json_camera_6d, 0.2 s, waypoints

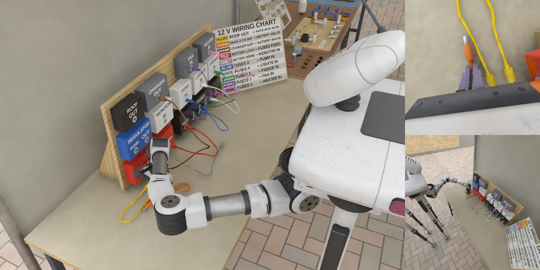R -177 240 1402, -12 88 45, -76 -37 53, 5. Base. Camera 1051, -4 -79 -61
{"arm": {"position": [-0.177, 0.240, 1.402], "rotation": [-0.641, 0.279, -0.715, -0.758, -0.374, 0.534], "gripper": 0.005}, "base": [0.000, 0.000, 0.000]}

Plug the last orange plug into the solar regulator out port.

{"arm": {"position": [-0.177, 0.239, 1.401], "rotation": [-0.641, 0.279, -0.715, -0.758, -0.374, 0.534], "gripper": 0.000}, "base": [0.000, 0.000, 0.000]}
